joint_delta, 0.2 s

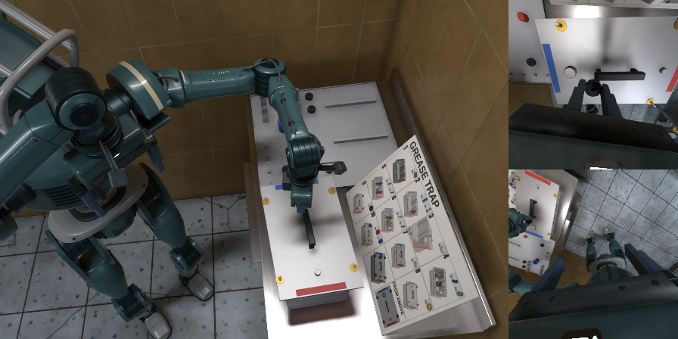R joints 133 3 -79 68 -52 115 -103, 351 29 562, 0 0 -100, 0 -100 0, 110. L joints 66 64 -59 101 82 -102 74, 447 354 216, 0 0 -100, 65 -76 -1, 29. Torso joints 494. Base. Camera 794 -47 1144, -45 34 -83, 69 72 -7

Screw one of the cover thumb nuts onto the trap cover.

R499501500501500499500500 L521406489458474482634471 B500500500
